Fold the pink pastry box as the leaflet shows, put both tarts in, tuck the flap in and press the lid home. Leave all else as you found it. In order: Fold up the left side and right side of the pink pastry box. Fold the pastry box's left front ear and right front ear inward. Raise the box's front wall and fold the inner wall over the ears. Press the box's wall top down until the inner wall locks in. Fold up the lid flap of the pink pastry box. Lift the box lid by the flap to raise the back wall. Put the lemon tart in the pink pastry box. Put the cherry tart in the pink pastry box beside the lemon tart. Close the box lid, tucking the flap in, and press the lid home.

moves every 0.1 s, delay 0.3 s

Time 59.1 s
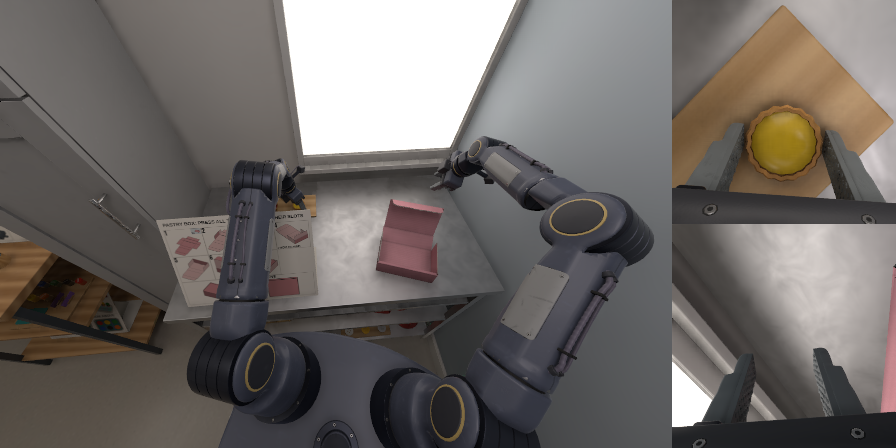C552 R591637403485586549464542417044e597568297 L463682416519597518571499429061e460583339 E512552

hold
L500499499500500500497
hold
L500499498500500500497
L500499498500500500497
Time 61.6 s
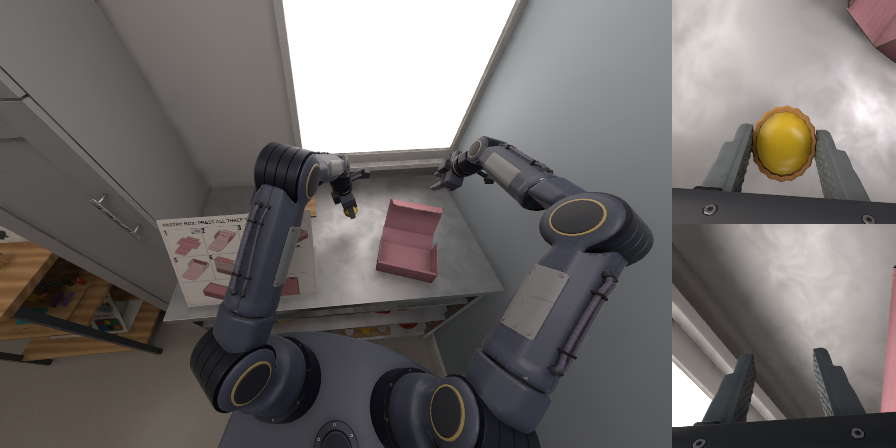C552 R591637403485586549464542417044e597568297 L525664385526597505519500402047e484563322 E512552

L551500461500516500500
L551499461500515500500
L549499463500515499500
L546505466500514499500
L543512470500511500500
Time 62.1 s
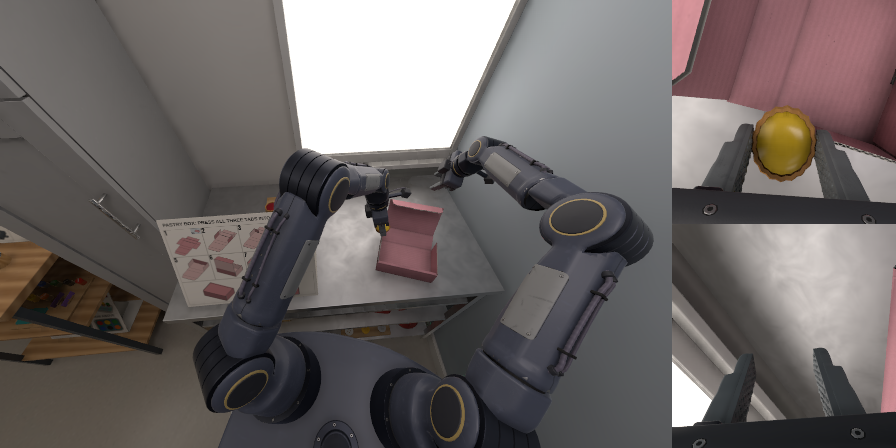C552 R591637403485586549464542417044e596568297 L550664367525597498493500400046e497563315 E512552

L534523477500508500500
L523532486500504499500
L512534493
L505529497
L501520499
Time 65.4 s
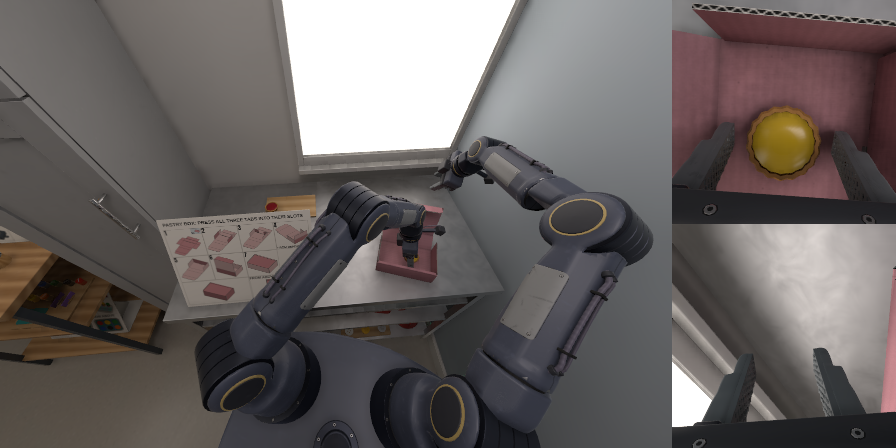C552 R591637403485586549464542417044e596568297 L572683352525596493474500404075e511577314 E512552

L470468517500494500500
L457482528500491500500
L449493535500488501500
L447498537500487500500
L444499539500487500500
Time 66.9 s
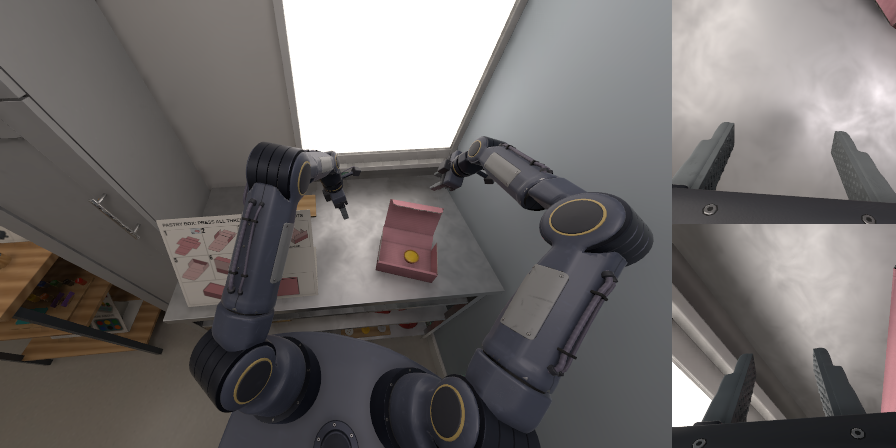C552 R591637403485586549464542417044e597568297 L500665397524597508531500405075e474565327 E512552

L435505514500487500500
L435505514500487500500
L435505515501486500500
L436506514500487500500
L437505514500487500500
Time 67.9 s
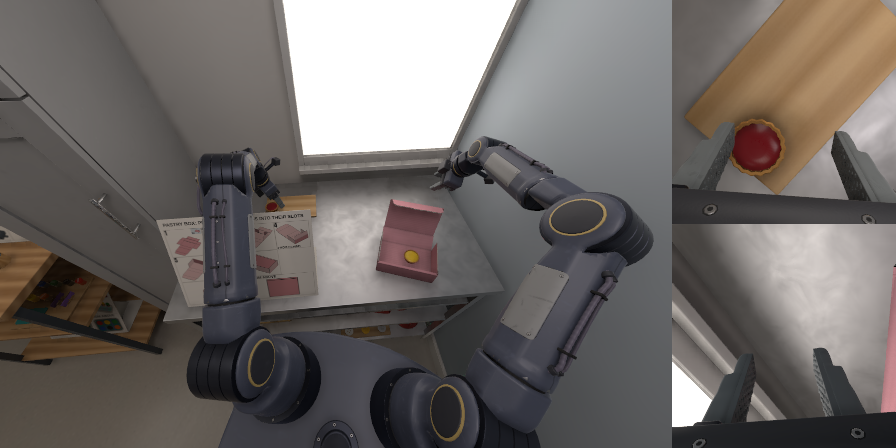C552 R591637403485586549464542417044e597568297 L436671413519597518569500428075e447577336 E512552

hold
hold
L500499499
hold
L501499499
hold
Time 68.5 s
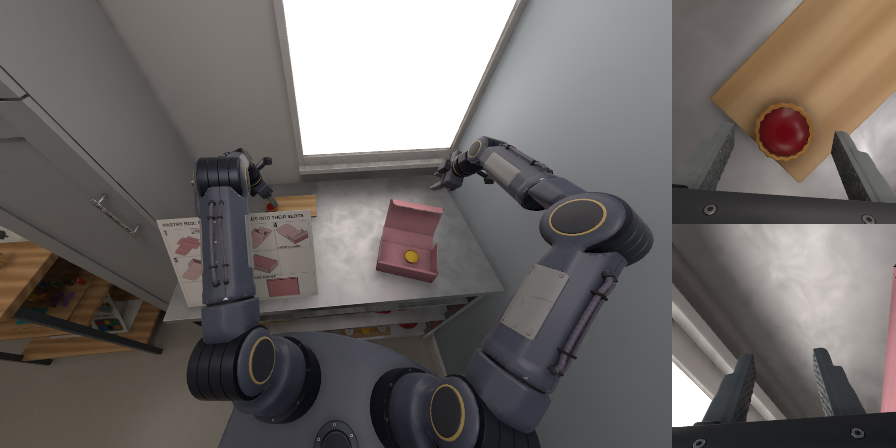C552 R591637403485586549464542417044e597568297 L434671413519597518571500429075e445578336 E512552

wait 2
L500507498500500500497
L500515498
L499521498
L499521498
L499518498500500500497
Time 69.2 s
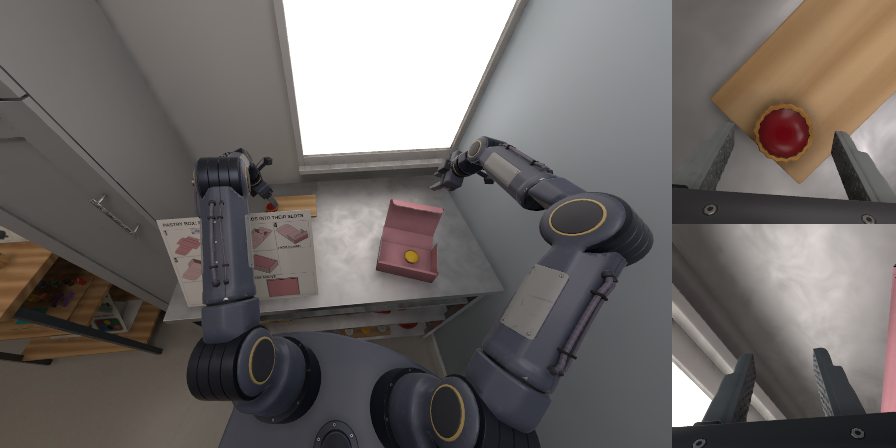C552 R591637403485586549464542417044e597568297 L434674413519597518571500429075e445579337 E512552

L500511499
L501505499500500500497
hold
L500499499500500500497
hold
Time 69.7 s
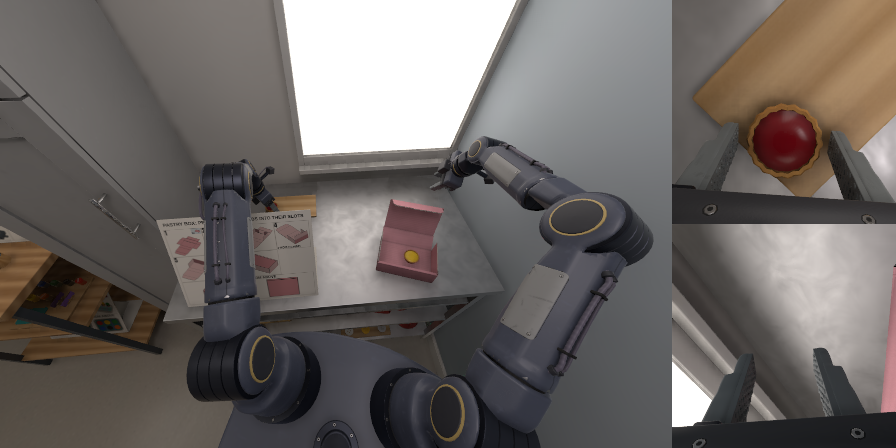C552 R591637403485586549464542417044e597568297 L434682413519597518570499429066e444584339 E512552

L500499499500500500497
hold
L500499499501500500497
hold
L500499499500500500497
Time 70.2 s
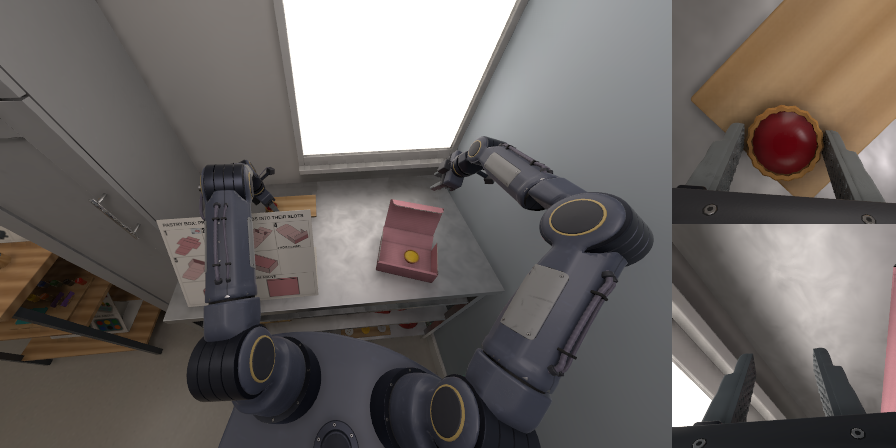C552 R591637403485586549464542417044e597568297 L434682413519597518570499429060e444584339 E512552

hold
L500499499500500500497
hold
L500499499500500500497
hold
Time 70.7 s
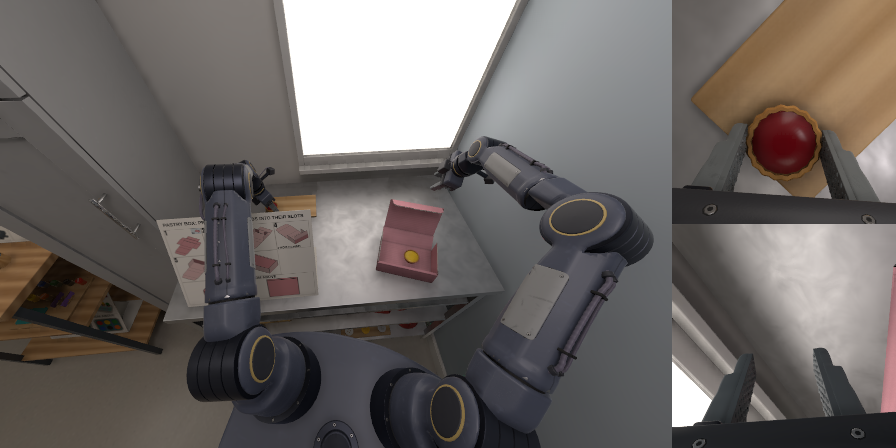C552 R591637403485586549464542417044e597568297 L434682413519597518570500429053e444584339 E512552

L500499498500500500497
hold
L501499499500500500497
L501498499
L500493499500500500497
L501487499
L510480497501502500497
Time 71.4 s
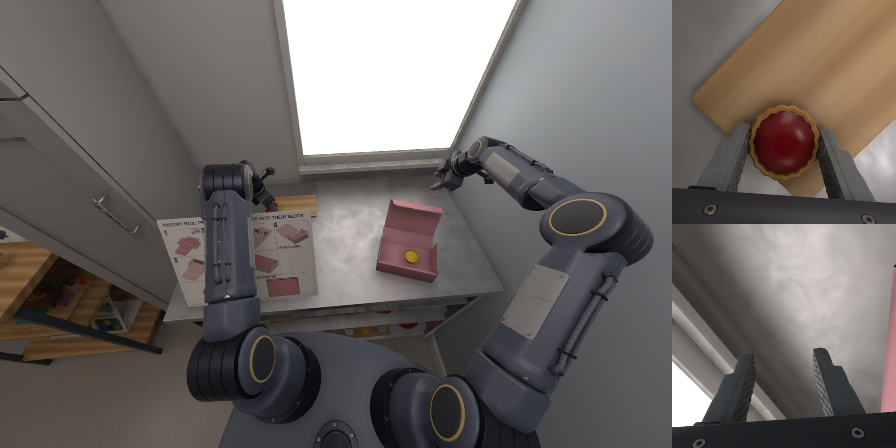C552 R591637403485586549464542417044e597568297 L434682413519597518570499429051e444584339 E512552

L522477493500505500500
L539479490500509501497
L554485487500512501500
L561489485500513500497
L564490484500514500500
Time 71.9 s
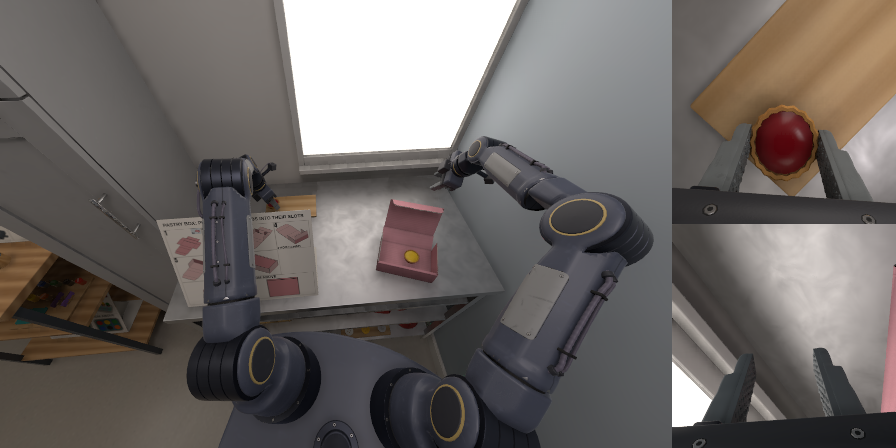C552 R591637403485586549464542417044e597568297 L440674411519597517567500426049e449576336 E512552

L564491484500515500497
L566491483500516499500
L563491483499515499497
L563491483499514500500
L563491483500514500500
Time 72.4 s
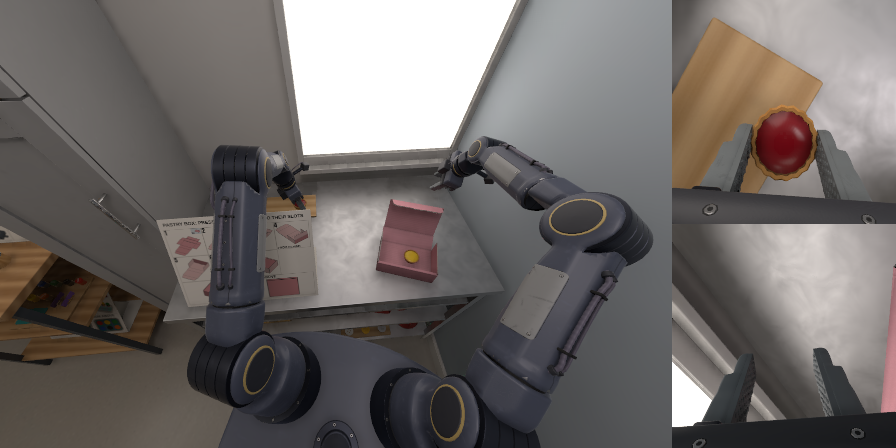C552 R591637403485586549464542417044e597568297 L474669404523597512545500411048e463567331 E512552

L564491481500515500497
L560493476500515500500
L558495469500515499500
L553497462500514499500
L551498457500515500500
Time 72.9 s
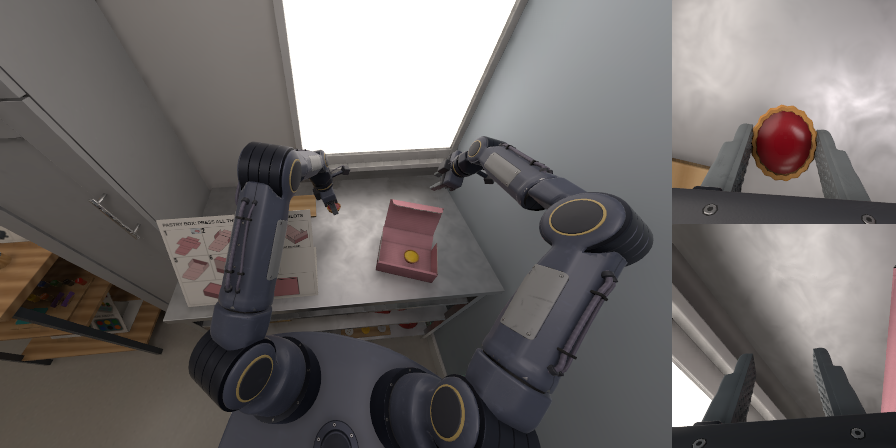C552 R591637403485586549464542417044e597568297 L508664394525597505519500402047e478565326 E512552

L550499455500515500497
L549500455500514500500
L548502456500514499500
L544506460500513499500
L534518469500510500500
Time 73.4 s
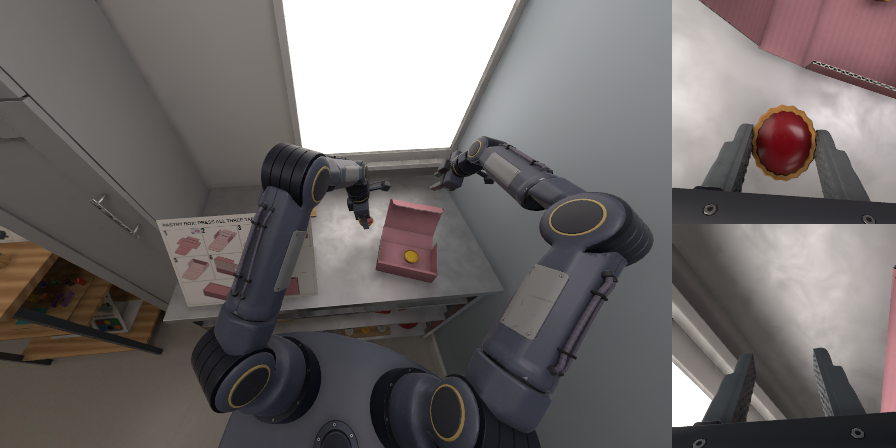C552 R591637403485586549464542417044e597568297 L536664373526597498492500400047e490561318 E512552

L523530480500506500500
L512536490
L503533497
L500524499
L499516499
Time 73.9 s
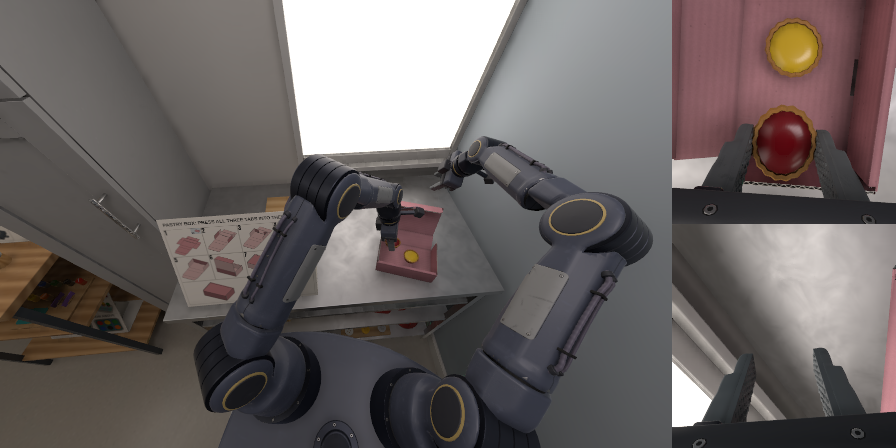C552 R591637403485586549464542417044e596568297 L555674357525597493474500403046e501568316 E512552

L499509500
L499505500
hold
hold
hold
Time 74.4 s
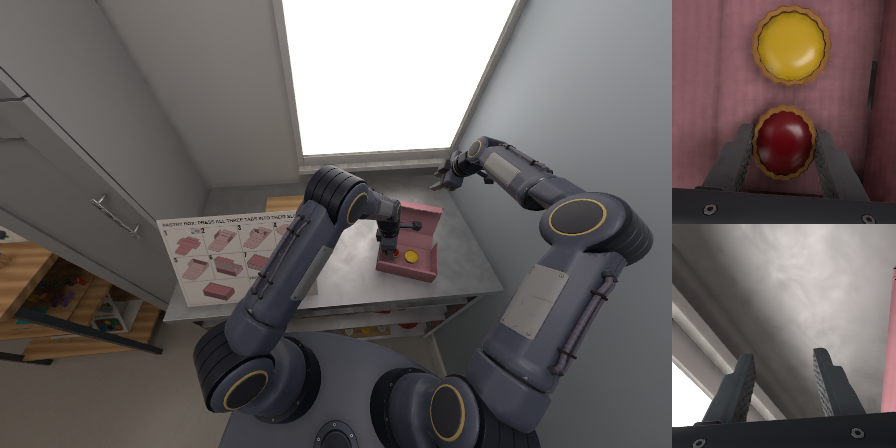C552 R591637403485586549464542417044e596568297 L555684357525597493474500403046e503573319 E512552

hold
hold
L498500499
L497500499
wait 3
L499500499500501500526
hold
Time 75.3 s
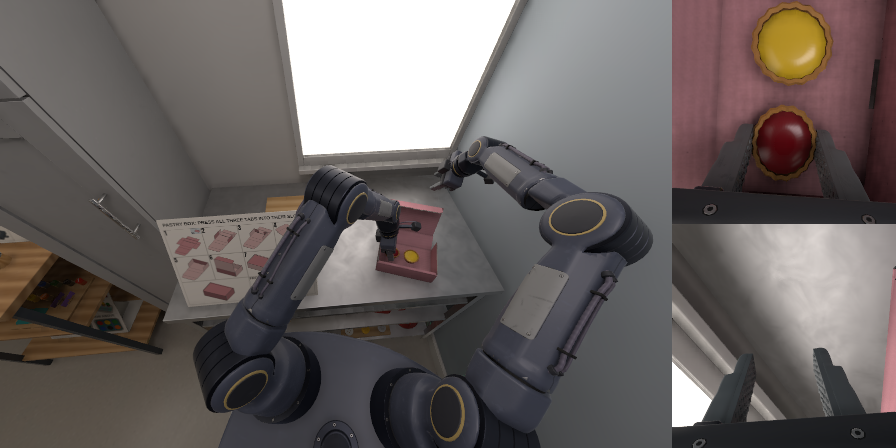C552 R591637403485586549464542417044e596568297 L555685357525597493474500403046e502573319 E512552

L499500499500500500500
hold
hold
hold
hold
hold
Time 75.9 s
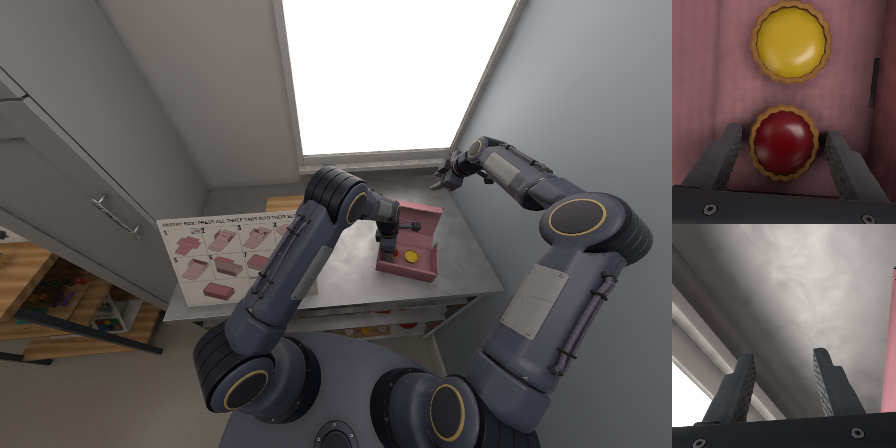C552 R591637403485586549464542417044e596568297 L555685357525597493474500403072e502573319 E512552

L499497500
L499493500
L499483499
L497469498
L497461493500500499500
L498459483499500496500e481472488
R498501499 L501468467498500493500e476472488
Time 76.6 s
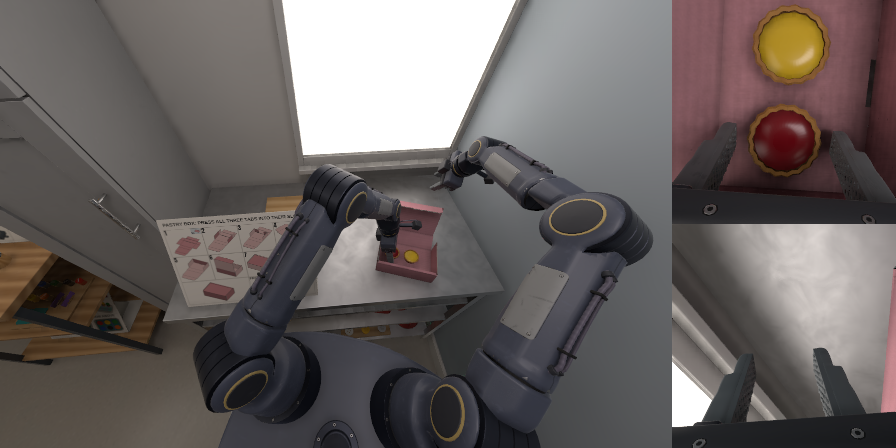C552 R591637403485586549464542417044e596568297 L555680357525597493474500403072e501568317 E512552

R496504499498499500500 L504481452497500489500
R492509498495498500500 L506493441496500486500
R489515497492498500500 L506501440496500486500
R485522497489497499500 L505510448496500488500
R482527496487497499500 L503520463497500492500
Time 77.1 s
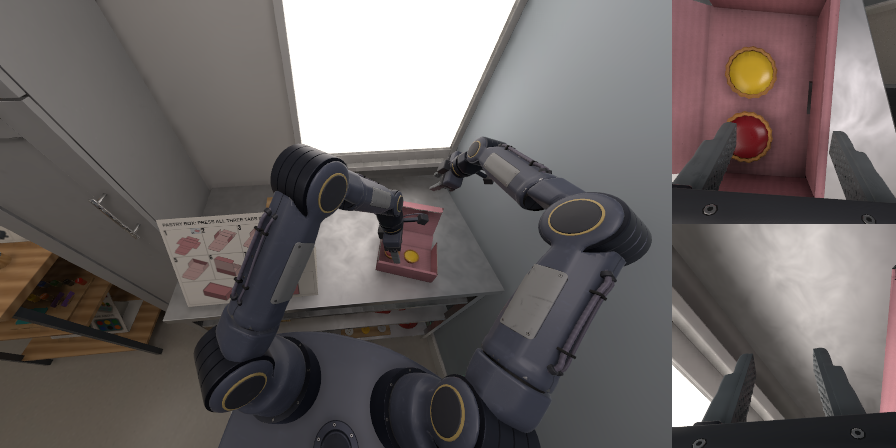C552 R590638403484586548464540416044e596570299 L556664341537592490474500403072e489554311 E512552

R482528497487497500500 L501524482499500496500
R484524496488497500500 L501520496
R488517496491497499500 L501512503
R491511497494498499500 L501505504
R495506498 L500501504
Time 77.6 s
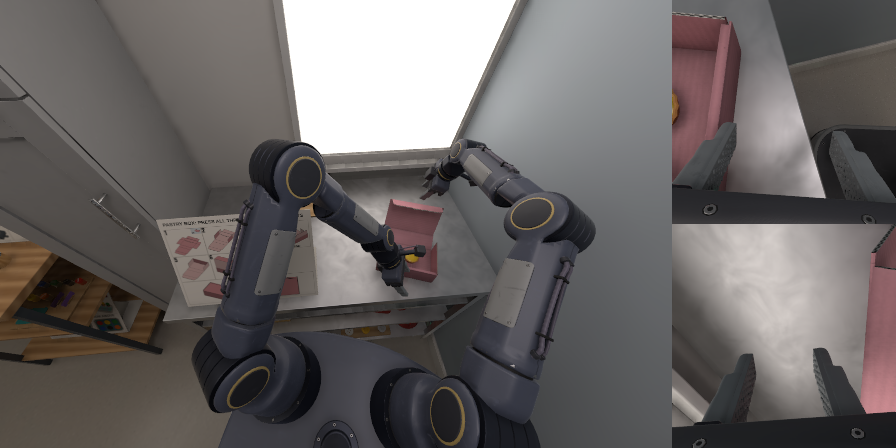C552 R582651402482595527469521407044e589580309 L558673322551585487474500403072e484559319 E512552

R498502499499500500500
hold
R499499499
hold
R496505489498499501500
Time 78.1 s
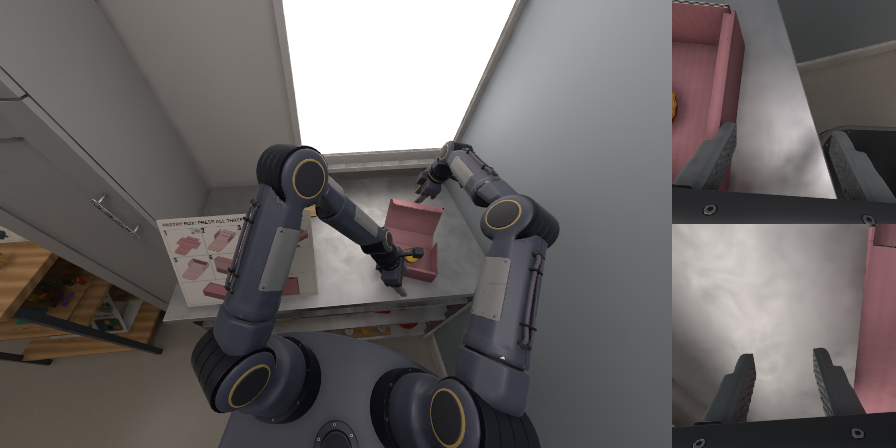C552 R579656401482597519471514405044e587584312 L559675324551585487474500403072e485561320 E512552

R492516473494498502500
R490520465491498502500
R491517468492498502500
R492512473491498503500
R493507477487497503500
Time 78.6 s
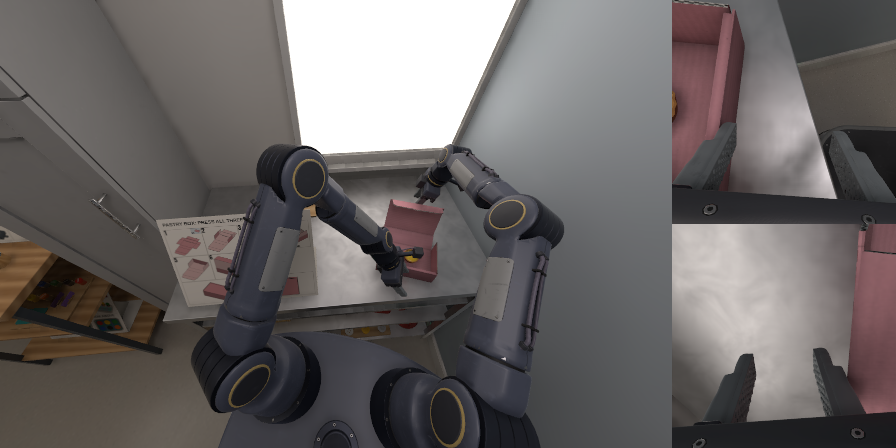C552 R577661392480597512473506404044e589581310 L559675324551585487474500403072e485561320 E512552

R492505479485497504500
R492505480484496504500
R493507481485496504500
R494509482486497504500
R495509485488497503500
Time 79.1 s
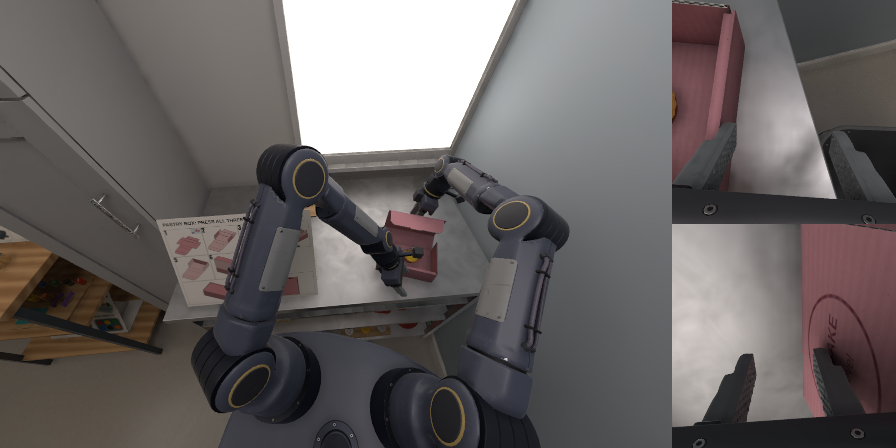C552 R574665381474596491478485404044e589586312 L559675324551585487474500403072e485561320 E512552

R495510487489497503500
R496510489492498502500
R497508491495499501500
R498504490
R497501488
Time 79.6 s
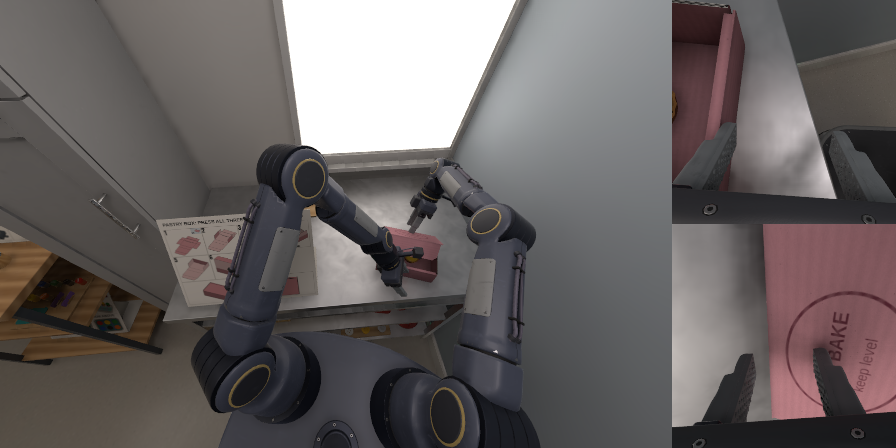C552 R571670374470590467485462409044e585597317 L559675324551585487474500403072e485561320 E512552

R497499486
R496498485
R496498486
R496499488
R497499492 L500499499500500499500
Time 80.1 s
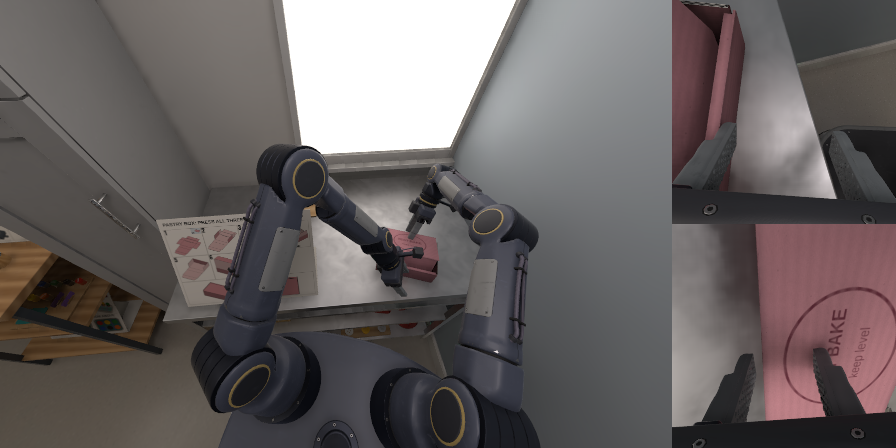C552 R570671367470588465486459410044e588591314 L559675324551585487474500403072e485561320 E512552

hold
R499500498
L499499500500500500500
hold
hold
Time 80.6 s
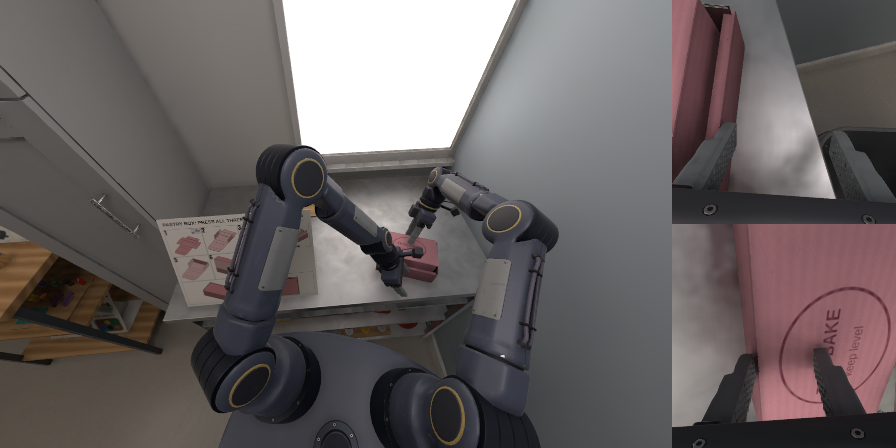C552 R569671364470588465486459410044e590588312 L559675323551585486474500403072e484561321 E512552

R499502498
R499504498
R499507498
R499507499
R500506499
R500505499
